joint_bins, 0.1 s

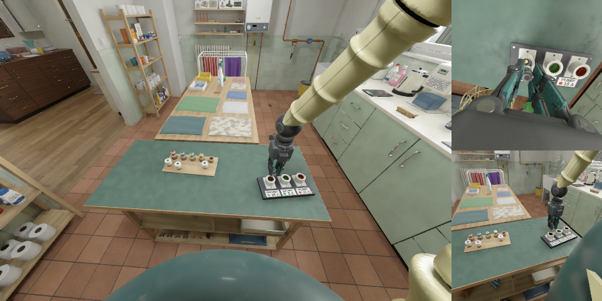R joints 151 8 10 127 -27 -28 29, 582 -182 130, 0 0 -100, 0 -100 0, 18. Torso joints 641. Camera 133 5 645, 73 5 -68, 6 -100 0

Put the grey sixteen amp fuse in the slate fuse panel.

127 128 128 128 128 129 128 24 128
